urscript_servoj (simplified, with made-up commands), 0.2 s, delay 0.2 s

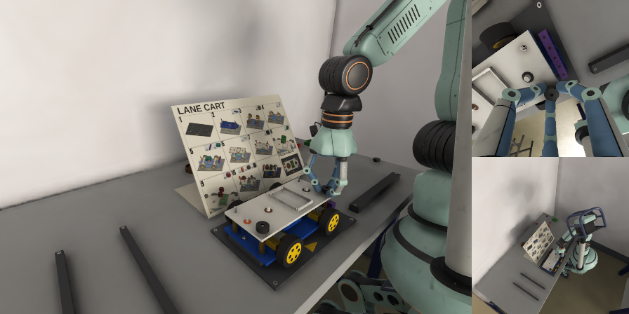R joints -56 -11 141 -13 45 -145, 139 213 92, 0 0 -100, -87 -50 0, 21, tips 0 -16 147, 18 9 146, -16 9 146. Torso joints 165. Base. Camera -94 687 360, 71 -60 -37, -64 -77 0
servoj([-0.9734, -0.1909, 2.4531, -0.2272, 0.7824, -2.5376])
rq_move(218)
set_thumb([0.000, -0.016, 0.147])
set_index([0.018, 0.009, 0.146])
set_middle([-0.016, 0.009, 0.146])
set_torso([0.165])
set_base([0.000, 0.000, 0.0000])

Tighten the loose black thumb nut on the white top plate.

servoj([-0.9673, -0.1957, 2.4588, -0.2269, 0.7788, -1.6037])
rq_move(248)
set_thumb([0.000, -0.004, 0.140])
set_index([-0.001, 0.000, 0.137])
set_middle([0.002, -0.001, 0.137])
set_base([0.000, 0.000, -0.0001])
